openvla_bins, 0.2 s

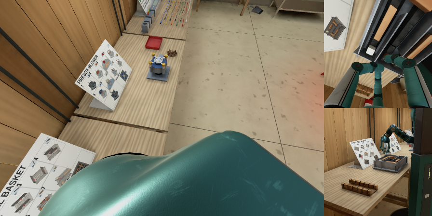R -288 450 532, -6 62 78, 97 21 -9, 23, tips 0 7 138, 23 13 152, -22 13 153. Base. Camera 856, 0 -52 -86

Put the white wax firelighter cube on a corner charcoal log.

125 134 119 128 128 128 93 128 119 128 136 133 128 121 133 128 128 128 128
